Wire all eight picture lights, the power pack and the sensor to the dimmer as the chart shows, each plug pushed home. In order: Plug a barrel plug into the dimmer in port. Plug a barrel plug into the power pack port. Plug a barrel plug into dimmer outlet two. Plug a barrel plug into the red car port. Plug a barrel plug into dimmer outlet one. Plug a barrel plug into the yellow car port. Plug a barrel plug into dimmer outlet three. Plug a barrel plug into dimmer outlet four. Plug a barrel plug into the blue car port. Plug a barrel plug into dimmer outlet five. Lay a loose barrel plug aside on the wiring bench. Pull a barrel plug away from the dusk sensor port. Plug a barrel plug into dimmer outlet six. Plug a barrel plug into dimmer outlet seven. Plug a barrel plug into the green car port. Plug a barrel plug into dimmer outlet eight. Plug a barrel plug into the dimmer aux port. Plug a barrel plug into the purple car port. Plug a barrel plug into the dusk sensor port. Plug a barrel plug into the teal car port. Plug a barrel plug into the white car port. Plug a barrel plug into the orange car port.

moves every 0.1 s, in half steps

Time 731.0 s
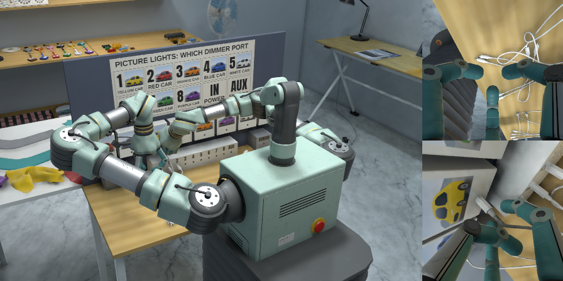C528 R450697610453574548522562425031t500529602i519510647m481510647e546640592 L448682542500600500434500575028t500522632i519489633m481489632e413625481

hold
hold
R507486496
R512474493
R521456490
R530444486
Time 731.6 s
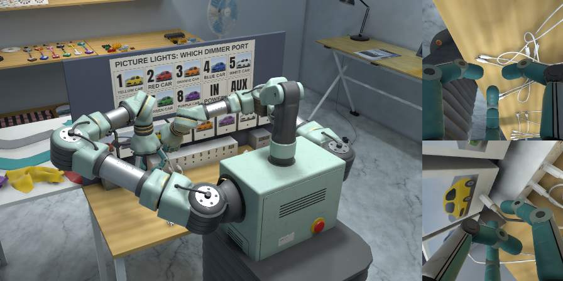C528 R452693608453574548522562425031t500529603i518510647m482510647e548638592 L448682542500600500434500575028t500522632i519489633m481489632e413625481

R554434482497500503500
R577434477494498509500
R600442478490496516500
R609452480489494520500
R613462483486494524500e640508532
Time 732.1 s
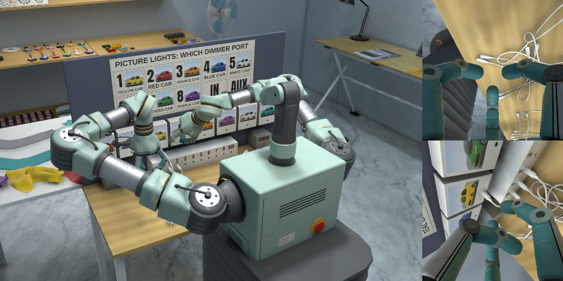C528 R470680604444571542518560422031t500529603i518510647m482510647e567631599 L448682542500600500434500575028t500522632i519489633m481489632e413625481

R613466483486494525500
R613466483483492527500
R613462481483492527500
R613460481482492527500
R611458483481492528500
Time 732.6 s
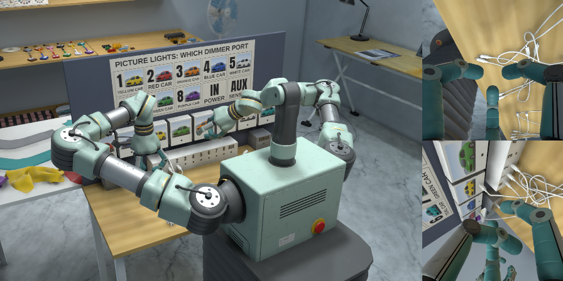C528 R492673600430564532511554416031t500529603i518510647m482510647e601636602 L448682542500600500434500575028t500522632i519489633m481489632e414625481

R608458484479492530500e655538468
R603460483479492530500
R588464485482492527500
R569472487485494521500
R541482493491496514500
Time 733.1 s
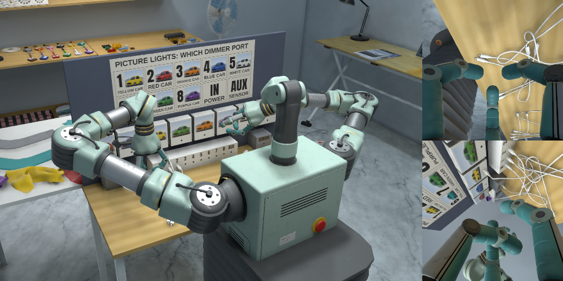C528 R515664597415550518505542409031t500528603i518510647m482510647e632644593 L449682542500600500434500575028t500522632i519489633m481489632e413625481

hold
hold
R499498498
hold
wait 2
R499498496
